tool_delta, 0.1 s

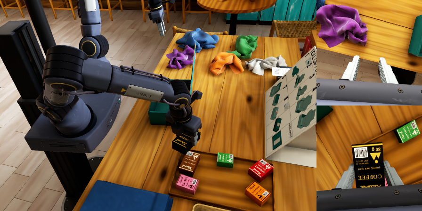R 41 676 646, 11 98 15, 79 1 -61, 55. L -26 568 1318, 17 98 -2, -13 0 -99, 40. Base. Camera 808, -5 63 78, 100 9 0

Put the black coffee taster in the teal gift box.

R505453498497500518492 L500500500 B500500500
